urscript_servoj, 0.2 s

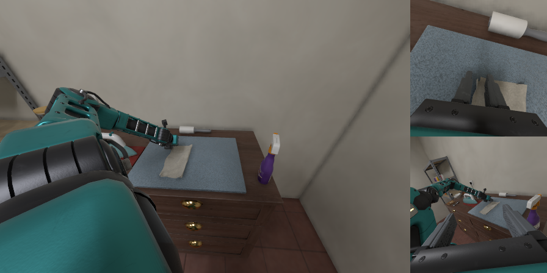R joints 32 37 -15 126 -65 65 -27, 346 -53 386, -5 99 -10, 99 4 -14, 94. L joints -4 90 -38 88 -153 32 98, 377 670 48, 45 52 -73, 75 -66 0, 28. Torso joints 260. Camera 98 67 532, 54 62 -56, 75 -66 0
servoj([0.5506, 0.6455, -0.2605, 2.1923, -1.1419, 1.1410, -0.4666]) # right
rq_move(0) # right
servoj([-0.0626, 1.5748, -0.6689, 1.5291, -2.6703, 0.5661, 1.7162]) # left
rq_move(180) # left
set_torso([0.260])

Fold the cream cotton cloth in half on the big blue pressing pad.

servoj([0.5498, 0.6454, -0.2598, 2.1922, -1.1412, 1.1413, -0.4675]) # right
servoj([-0.0568, 1.5359, -0.6643, 1.5011, -2.7001, 0.5682, 1.7107]) # left
